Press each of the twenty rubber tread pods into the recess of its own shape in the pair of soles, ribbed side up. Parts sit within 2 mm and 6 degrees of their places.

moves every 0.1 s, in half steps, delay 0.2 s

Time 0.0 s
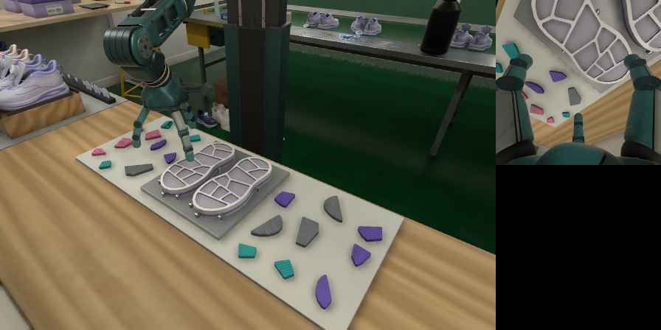C536 R455595405500600500460500408148t500416653i573542653m427542653e467512447

hold
R491498495497506503500t500506500i495497500m505497500
R474496488494518506500t500512500i490494500m510494500
R451496483491532510500t500511500i490494500m510494500
R429494480485548514500t500509500i491495500m509495500
R417494485485558516500t500506500i491495500m509495500
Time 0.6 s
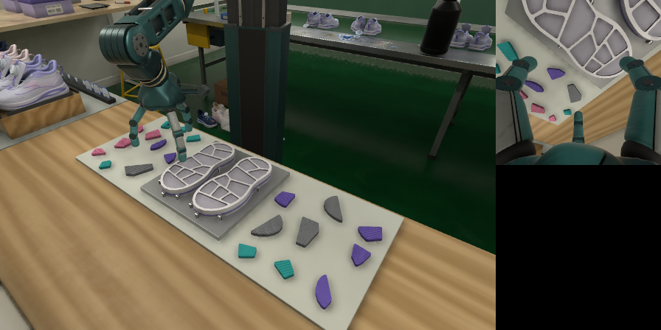C536 R451595404497600497452496412133t500425653i565538653m435537653e466513448

R413494492485566516500t500505500i491495500m509495500
R411492496483570514500t500505500i491495500m509495500
R410496506486572512500t500507500i491495500m509495500
R414496515487574509500t500508500i490494500m510494500
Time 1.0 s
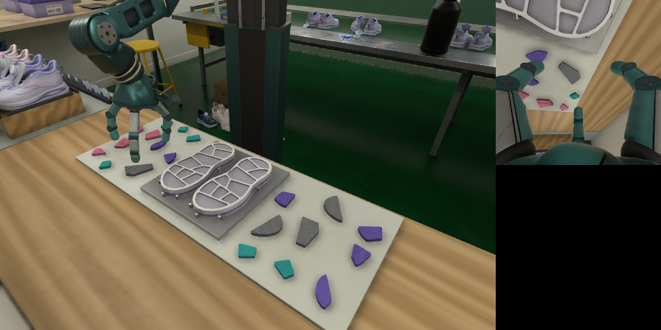C536 R434593401483598491421481441111t500433653i554531653m446531653e459513451

R416496522488576505500t500508500i490494500m510494500
R421500532489578503500t500508500i490494500m510494500
R425502540490582499500t500508500i490494500m510494500
R433504547489584495500t500508500i489494500m511494500
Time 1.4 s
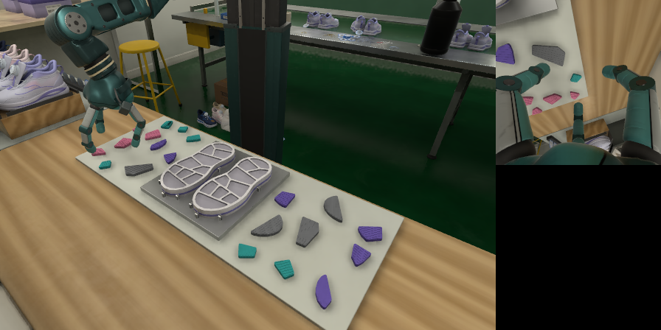C536 R415592404474596495404473492087t500443653i543525653m457525653e451517458

R441504551488586490500t500510500i489494500m511494500
R450506554490586486500t500512500i489494500m511493500
R458506556489586482500t500512500i490494500m510494500
R465504552487582479500t500513499i495497499m505497499
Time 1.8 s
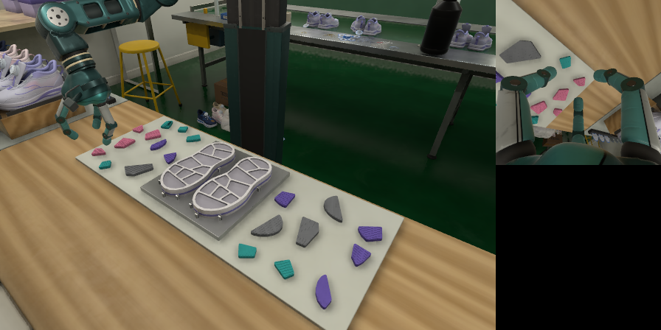C536 R402593414478598503416480551060t500454653i530517653m470517653e445521467

R471504546487574479500t500513499i496498499m504498499
R481508534489558482500t500504499i494497498m506497498
R490514524491540487500t500510496i482490492m517490492
R496514513496524493500t500503500i500500501m500500501
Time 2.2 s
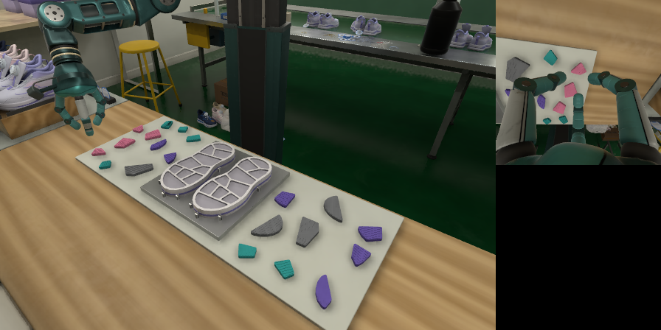C536 R396594425495600503455495589037t500471652i522513652m478513652e443527478

Ri505503502m495503502
Rt500500502
hold
hold
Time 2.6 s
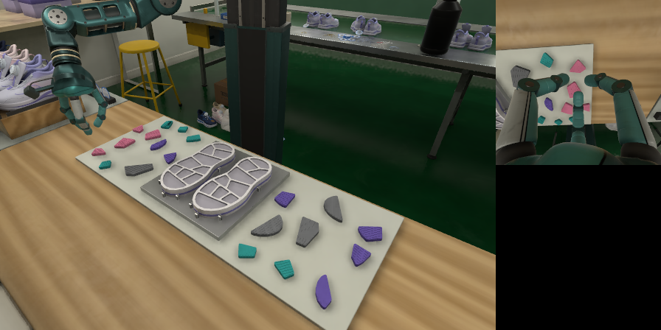C536 R395596427500600500469500595030t500474652i519511652m481511652e442529482

R502506501
R502520501e500518500
R500538500e500534500
R500548500e498544499
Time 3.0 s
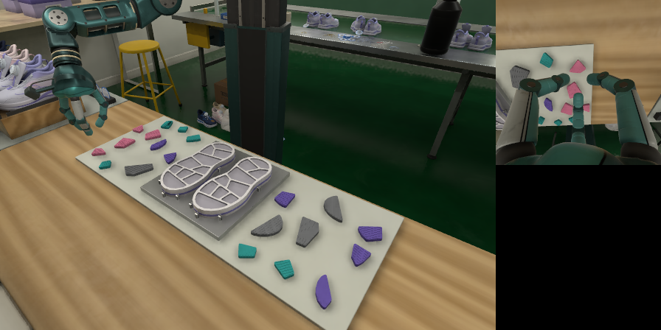C536 R395597427500600500469500595033t500475652i521512652m479512652e443529482

R499548498e498542499
R500544500e498542499
R500534500e500542500
Re501532502
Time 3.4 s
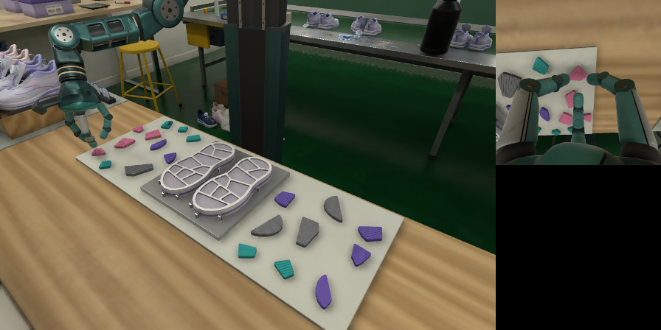C536 R395607427500600500469500595033t500475652i521512652m479512652e442536481

R500504500
hold
hold
hold
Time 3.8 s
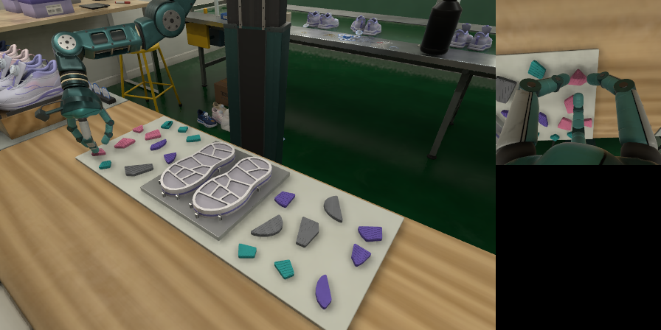C536 R395610427500600500469500595033t500475652i521512652m479512652e443543482

R498512499500498500500
R498524499
R498524499
R498516499
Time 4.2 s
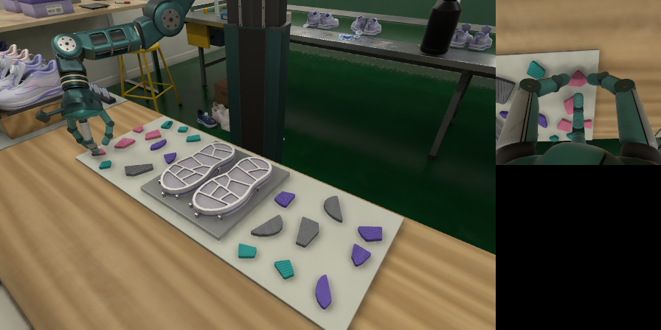C536 R395612427500600500468500595033t500475652i521512652m479512652e442542481

R498508499
hold
hold
Rt500502500i498499500m502499500
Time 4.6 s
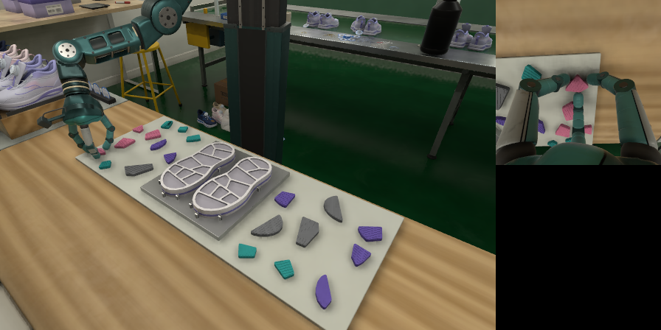C536 R395615427500600500468500595033t500475652i521512652m479512652e441541481

Rt500504500i497498500m504498500
Rt500504500
Rt500504500i496498500m504498500
Rt500504500m504498500
Rt500499500i496498500m499500500
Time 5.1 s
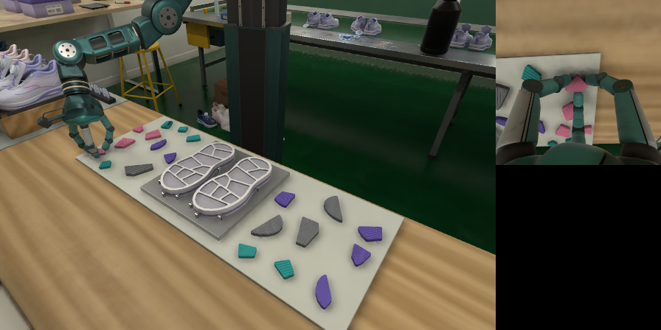C536 R395615427500600500468500595027t500479652i519511652m481511652e441541481

Rt500502499i497498499m503498499
R502498501t500505498i494496497m507496497
R502476499t500506498
R503450497497496503500m507496497
R514434494487476515500
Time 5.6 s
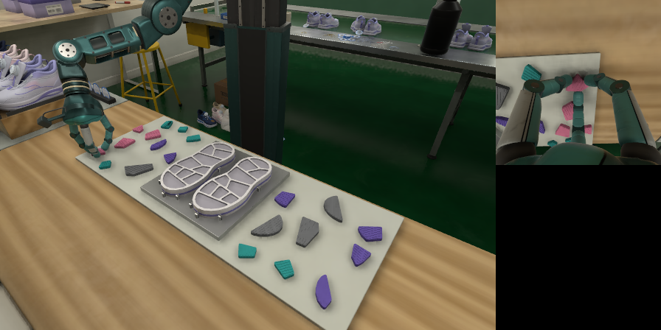C536 R395615427500600500468500595023t500480652i517510652m483510652e441541481

R530432492479452527500
R546444485476430539500
R557462478480414544500
R565478474487404548500
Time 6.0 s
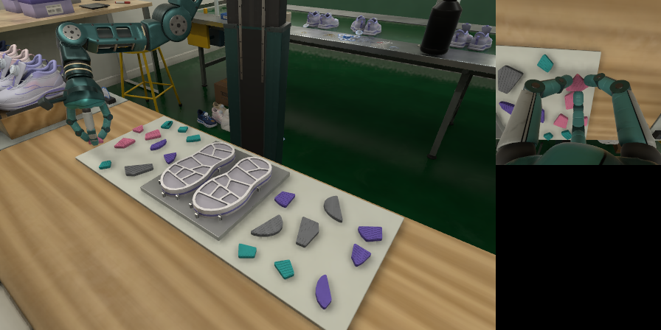C536 R397603425491599491453503588022t500481652i517510652m483510652e448547485

R565484472493402550500
R566486474497404551500
R566486474501406552500
R565488474503408557500
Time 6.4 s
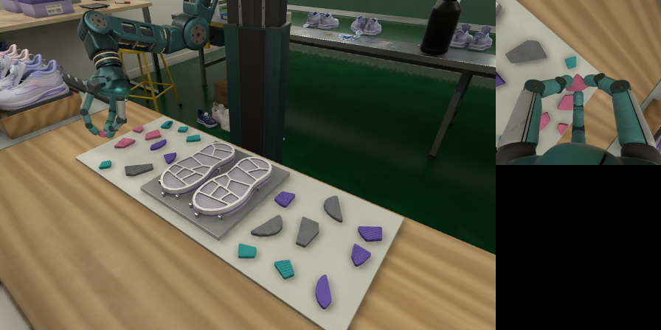C536 R409596420471590468410486541022t500481652i517510652m483510652e459554489

R563488473505412560500
R563490473508414563500
R563492471514416563500
R565496472521416563500
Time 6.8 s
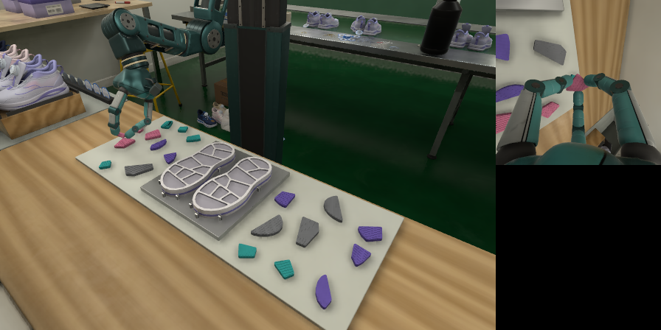C536 R422593414465577447417448480022t500481652i517510652m483510652e468558490

R566498470526416560500
R566502470532416558500
R564502469537416555500
R564506469541416550500
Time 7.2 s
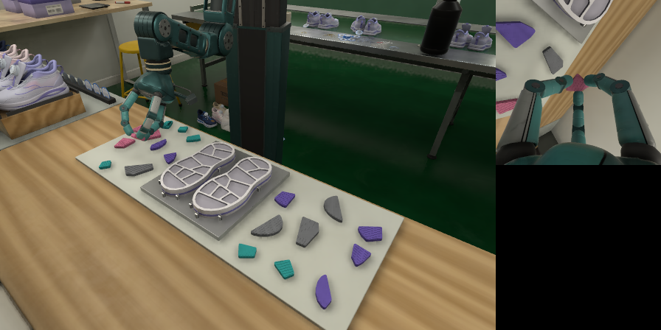C536 R436592408468570436472428436022t500481652i517510652m483510652e477559490

R564508469542414546500
R562510469543412545500
R562508469541410544500
R562510469538408541500
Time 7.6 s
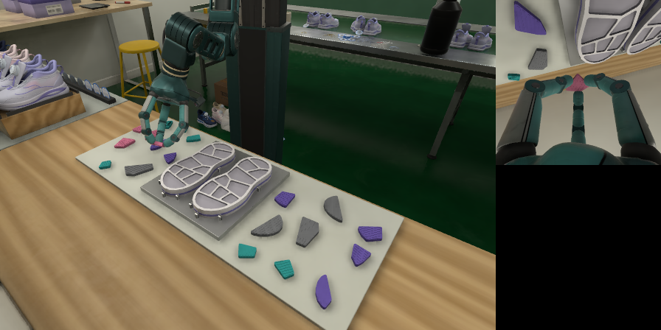C536 R450593402480578441542452423022t500481652i517510652m483510652e482558484

R562510469536406538500
R561510471536404534500
R561510471532402531500
R562512469532400526500
